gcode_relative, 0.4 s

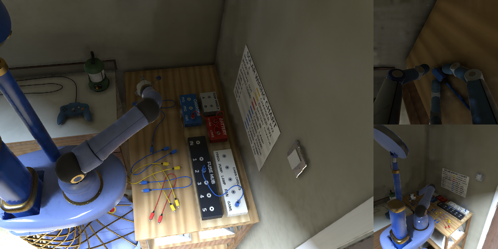R 339 606 802, -8 75 -66, 7 -65 -76, 29, tips 0 -22 147, 19 11 147, -20 11 147. Base. Camera 350 -536 2098, 12 55 -83, 99 -15 4

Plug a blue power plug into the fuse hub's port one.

G91 G1 X-0.4 Y0.0 Z-1.5 A0.0 B0.0 C0.0 S17.2
M100 (thumb) 0.0 2.7 -1.0
M100 (index) -4.5 -1.9 -1.6
M100 (middle) 2.8 -1.8 -1.5
